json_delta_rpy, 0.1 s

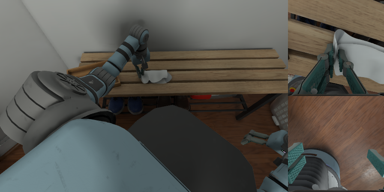R 454 -212 490, 0 0 -100, 0 -100 0, 120. L 419 401 485, 0 0 -100, 88 -47 0, 8. Camera 81 47 1078, 36 35 -86, 69 -72 -1

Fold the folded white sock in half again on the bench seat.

{"left": {"position": {"x": 0.2, "y": -1.2, "z": 11.9}, "rotation": {"roll": -0.8, "pitch": -0.5, "yaw": -0.5}, "grip": 0.04}}
